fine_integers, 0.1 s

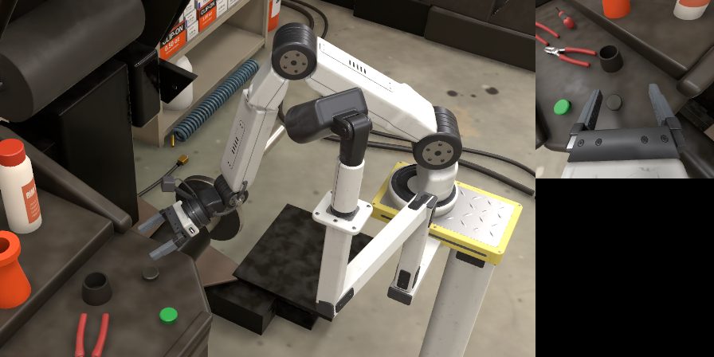R 555 292 911, 55 71 -44, 79 -62 0, 68. Camera -111 1168 2028, 33 -68 -65, -88 -47 5
55465,29242,91122,-20948,-10235,-13113,6800

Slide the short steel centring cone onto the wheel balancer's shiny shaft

55851,29825,91022,-20471,-10789,-12816,6800
